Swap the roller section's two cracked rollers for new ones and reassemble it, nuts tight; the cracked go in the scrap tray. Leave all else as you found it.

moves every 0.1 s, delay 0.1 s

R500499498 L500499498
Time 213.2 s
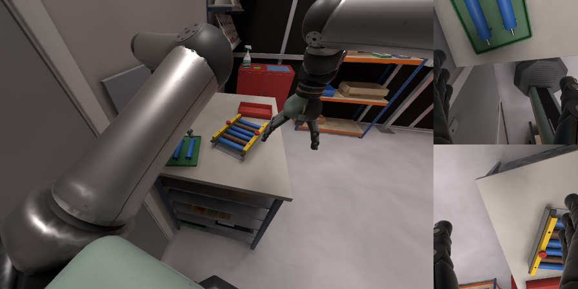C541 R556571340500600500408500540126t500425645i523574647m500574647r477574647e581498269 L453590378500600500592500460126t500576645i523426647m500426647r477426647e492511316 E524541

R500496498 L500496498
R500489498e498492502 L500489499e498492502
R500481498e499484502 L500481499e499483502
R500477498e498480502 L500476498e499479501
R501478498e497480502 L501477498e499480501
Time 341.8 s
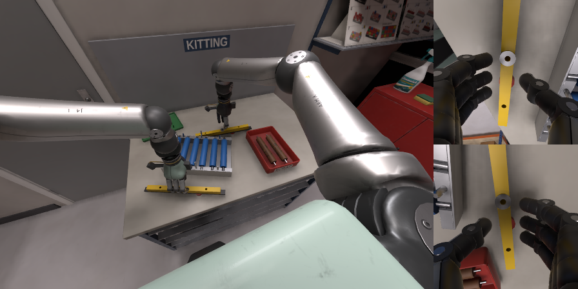C550 R508632404504600509480492598033t500474645i523524646m500524646r477524647e549537342 L463633315505600492508507599032t500525645i523476647m500476647r477476647e402528285 E478549

R495527499 L496527499
R497526499 L497527498500499500500
R499523498 L498524498
R500519497 L498520498
R499510498 L499511499
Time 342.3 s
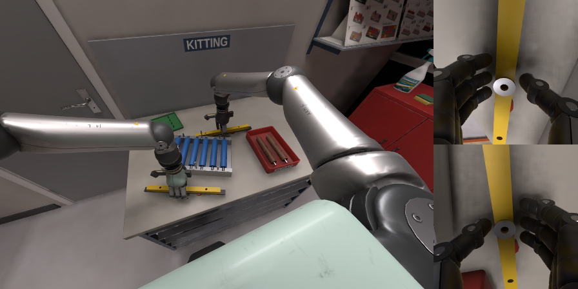C550 R506647404504600508480493598033t500474645i523524646m500524646r477524647e545546342 L462647314505600492506508599032t500525645i523476647m500476647r477476647e403538287 E478549

hold
hold
hold
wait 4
R499499497t500504500i500497500m500497500r500496500 L501499498t500496500i500504500m500504500r500504500
R499500497t500508500i500493500m500494500r500493500 L502499498t500493500i500507500m500507500r500507500
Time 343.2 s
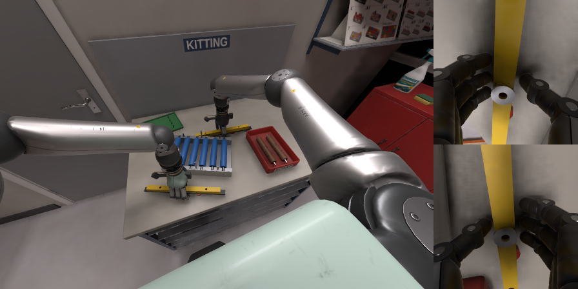C550 R506648404504600508480493598033t500474645i523524646m500524646r477524647e544548342 L462649315505600492506507600032t500525645i523476647m500476647r477476647e403540288 E478549

Rt500511500i500490500m500491500r500490500 Lt500490500i500510500m500510500r500510500
Rt500506500i500490500m500490500r500495500 Lt500496499i500502499m500502499r500502499
Rt500506500i500495500m500496500r500495500 Lt500485494i500508497m500508497r500508497
Rt500502499i500499500m500501500r500499500 Lt500475487i500513495m500513495r500513495
Rt500514494i500494497m500496498r500493497 Lt500468481i500518493m500518493r500518493
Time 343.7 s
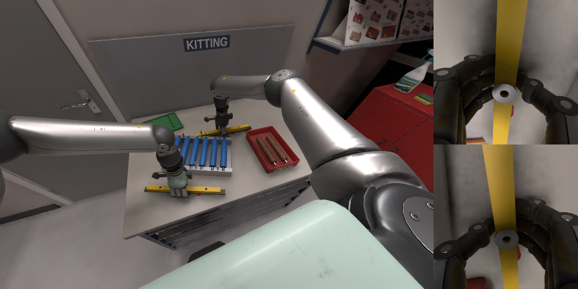C550 R506649404504600508480493598017t500481646i523516647m500516647r477517647e544548342 L462649314505600492506507600017t500518645i523483646m500483646r477483646e403540288 E478549

Rt500525488i500488495m500489496r500487495 L500499499t500470483
Rt500530484i500484493m500485494r500484493 Li500518493
R500498498t500529484m500485494 L500498498m500518493r500518493
R500492498i500484493r500483493 L500493498
R499486498 L500487499
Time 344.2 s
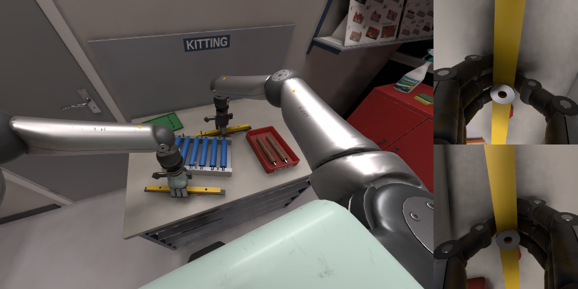C550 R506649404504600508480493598014t500484644i523516646m500516646r477516646e544548342 L462649314505600492506508600014t500515643i523484646m500484646r477484646e403540288 E478549

R498483498i500483493 L500484499
R497482498 L500484498
R496482497 L501484499
R495483496 L501485501
R493484496e494491499 L501486502
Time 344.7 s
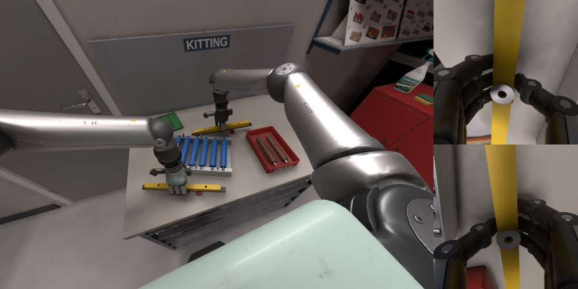C550 R505641404504600508480493598014t500484644i523516646m500516646r477516646e545544342 L463642314505600492506507600014t500516643i523484646m500484646r477484646e402535287 E478549

R490483494500502501500e493492499 L503485503
R481478491500506501500e488491498 L505482506500500501500
R473473487500509502500e482489497 L507478510500500502500
R464472483499510502500 L511473517500500502500e522483505
R459472481500511502500 L515470524500500502500
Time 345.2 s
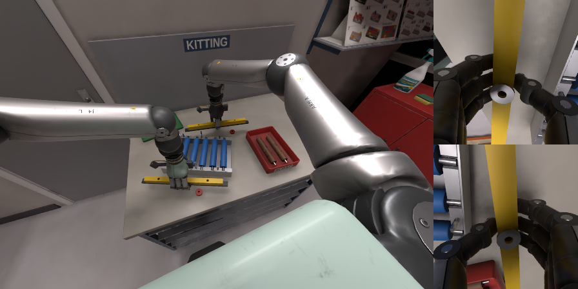C550 R496631400503600508487492599014t500484644i523516646m500516646r477516646e542538341 L465633318504600492506508600014t500516643i523484646m500484646r477484646e406530287 E478549

R461476481500511502500 L515472525501500502500
R468482484500509502500 L514478522501500502500
R479491489500506501500 L510488515
R489499493500503500500 L506498508500500501500
R495504496 L503503503
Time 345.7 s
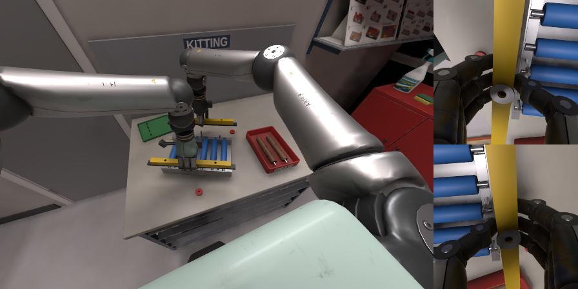C550 R479621393501600508504492600014t500484644i523516646m500516646r477516646e532534339 L472621330500600493506507600014t500516643i523484646m500484646r477484646e419522290 E478549

R498504497500501501500 L501504500
R500503498 L500503499501500500500
R501502498 L500502498
L500501498
hold
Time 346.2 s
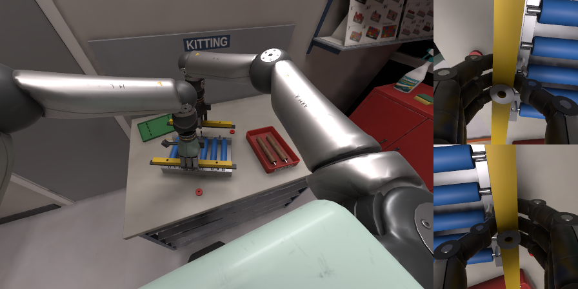C550 R477623392500600507507493599014t500484644i523516646m500516646r477516646e531536339 L473623331500600493506507600014t500516643i523484646m500484646r477484646e421524291 E478549

R500499498
hold
hold
hold
R500498492501499499500 L499498505499500500500
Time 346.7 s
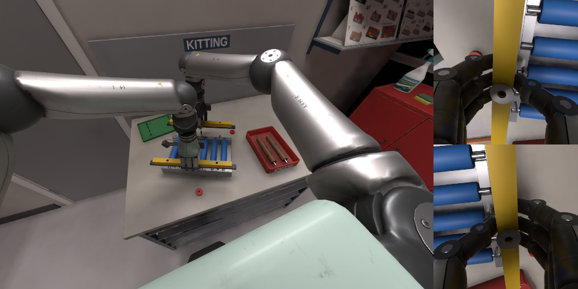C550 R477624392500600507507493599014t500484644i523516646m500516646r477516646e531536339 L473624331500600493506507600014t500516643i523484646m500484646r477484646e421524291 E478549

R500499486502499499500 L500499511498500500500
R501499485503500500500 L501500513498500500500
R501500486503500501500 L502500512498500500500
R500501490 L501502507
R499503495 L500504501
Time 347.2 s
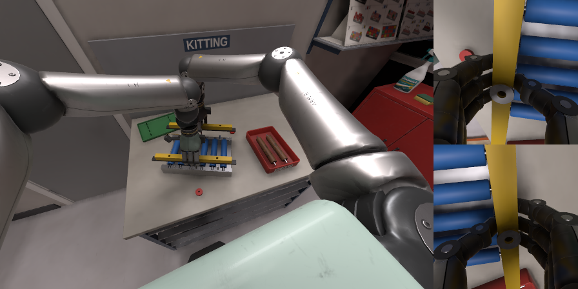C550 R477624386500599511506489599014t500484644i523516646m500516646r477516646e537535340 L474624338500599489506511599014t500516643i523484646m500484646r477484646e426525293 E478549

R499504498 L499505498
R499504499 L499505498t500472484i500518492
R500504499 L500505498
R500504498 L501505498
R500502498
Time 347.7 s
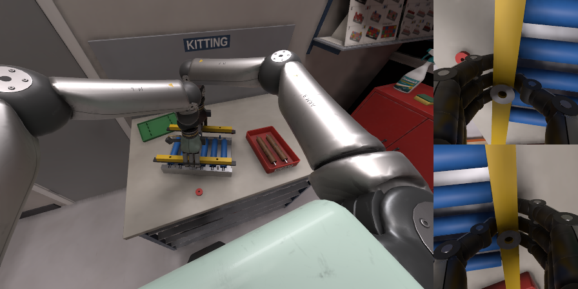C550 R477628386500599511506489599014t500484644i523516646m500516646r477516646e537537340 L474627338500599489506511599014t500515643i523484646m500484646r477484646e427528293 E478549

hold
hold
R500501499 L500500498
R500504499 L501498498
R500505499 L501497498
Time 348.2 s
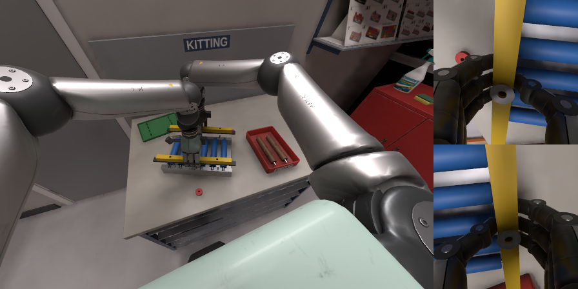C550 R477629386500599511506489599014t500484644i523516646m500516646r477516646e537538341 L474627338500599489506511599014t500515643i523484646m500484646r477484646e427528294 E478549

R501504499 L500496498
R501505499 L499498498
R500505498 L500501498
R500503498 L500504499
Rt500527486i500482492m500484494r500482493 L499504499
